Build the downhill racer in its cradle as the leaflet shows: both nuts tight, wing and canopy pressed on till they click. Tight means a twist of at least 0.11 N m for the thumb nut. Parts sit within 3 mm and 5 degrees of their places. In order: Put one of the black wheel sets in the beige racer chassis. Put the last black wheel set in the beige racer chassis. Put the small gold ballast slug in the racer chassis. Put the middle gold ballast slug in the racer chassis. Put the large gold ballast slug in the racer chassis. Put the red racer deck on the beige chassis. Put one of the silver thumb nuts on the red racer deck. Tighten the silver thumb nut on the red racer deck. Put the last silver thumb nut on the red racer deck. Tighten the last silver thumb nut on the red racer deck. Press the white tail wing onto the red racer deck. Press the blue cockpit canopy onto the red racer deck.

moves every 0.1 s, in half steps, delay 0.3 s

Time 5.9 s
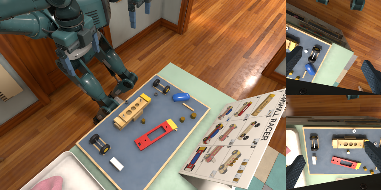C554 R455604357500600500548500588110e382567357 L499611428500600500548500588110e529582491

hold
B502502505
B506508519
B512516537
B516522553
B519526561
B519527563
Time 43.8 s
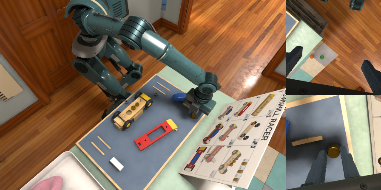C554 R557680353500600500575500433023e495588373 L527611463500600500520500598110e538582533

hold
hold
R500500500500500500515
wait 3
R500494500
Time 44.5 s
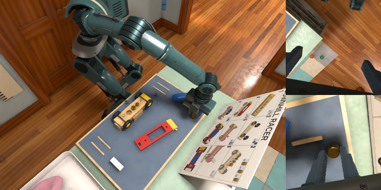C554 R557680353500600500575500433035e495588373 L527611463500600500520500598110e538582533

R500482500e489494493
R500474500e484490491
R498472499e488492491
R498478499e489492493
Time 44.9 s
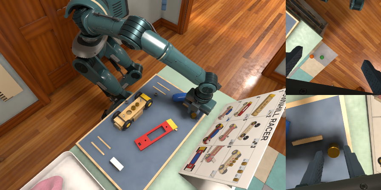C554 R557679353500600500575500433037e494588372 L527611463500600500520500598110e538582533

hold
hold
hold
hold
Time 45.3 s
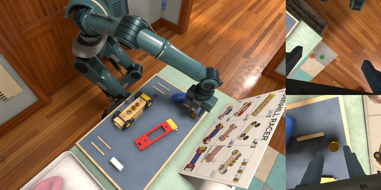C554 R557674353500600500575500433037e492586371 L527611463500600500520500598110e538582533

hold
R500498500 L500504500
Re496504501 L500514500e500514500
Re494510500 L500522500e500524500
Re492516500 L500528500e498530499
Re491516502 L500532500e498534499
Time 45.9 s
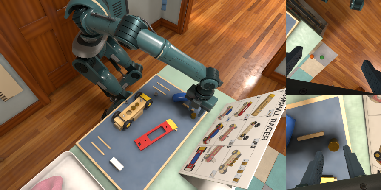C554 R557674353500600500575500433037e492586371 L527612463500600500520500598110e538583533

Re491518502 L500536500e500536500
Re491518502 L500536500e500536500
R500500500e493518502 L500534500e500534500
Re493518502 L500528500e500528500
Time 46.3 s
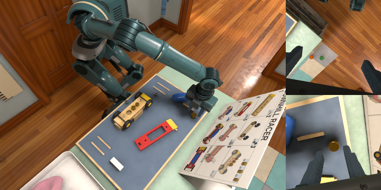C554 R557674353500600500575500433037e490590371 L527618463500600500520500598110e538591533

Re496512501 L500520500e498520499
R500500500 L500512500e500512500
hold
hold
